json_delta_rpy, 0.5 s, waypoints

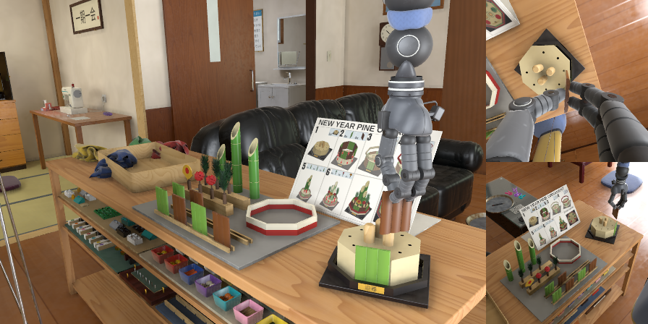R 689 -635 219, -1 0 -100, -47 -88 0, 2, tips 0 -12 176, 15 12 178, -15 12 178. Camera -20 -967 476, 66 71 -25, 73 -69 -4

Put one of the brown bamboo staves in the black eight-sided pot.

{"arm": {"position": {"x": 8.8, "y": -25.4, "z": -17.3}, "rotation": {"roll": -0.5, "pitch": 0.0, "yaw": 4.3}, "grip": 0.00, "thumb": {"thumb_x": 0.0, "thumb_y": 13.9, "thumb_z": -6.3}, "index": {"index_x": 0.0, "index_y": -11.9, "index_z": -5.0}, "middle": {"middle_x": 0.0, "middle_y": -11.7, "middle_z": -4.8}}}
